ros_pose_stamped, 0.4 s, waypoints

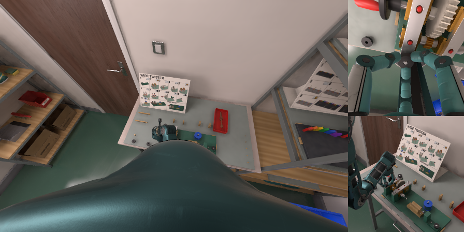R 356 111 123, -1 -1 -100, -40 -91 1, 21, tips 0 -19 151, 16 9 151, -17 10 151. Base. Camera 98 5 919, 50 3 -87, 7 -100 0
pose: {position: {x: 0.3564, y: 0.1109, z: 0.1232}, orientation: {x: 0.978, y: -0.207, z: -0.003, w: 0.004}}
gripper: {position: 0.0214}
thumb: {thumb_x: 0.0000, thumb_y: -0.0189, thumb_z: 0.1506}
index: {index_x: 0.0160, index_y: 0.0092, index_z: 0.1514}
middle: {middle_x: -0.0169, middle_y: 0.0098, middle_z: 0.1512}
base: {forward: 0.0000, left: 0.0000, turn_left: 0.000}

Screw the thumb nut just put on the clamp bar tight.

pose: {position: {x: 0.3544, y: 0.1107, z: 0.1232}, orientation: {x: 0.873, y: -0.488, z: 0.000, w: -0.002}}
gripper: {position: 0.0003}
thumb: {thumb_x: 0.0000, thumb_y: -0.0040, thumb_z: 0.1436}
index: {index_x: -0.0050, index_y: -0.0028, index_z: 0.1394}
middle: {middle_x: 0.0041, middle_y: -0.0022, middle_z: 0.1391}
base: {forward: -0.0002, left: -0.0001, turn_left: 0.000}
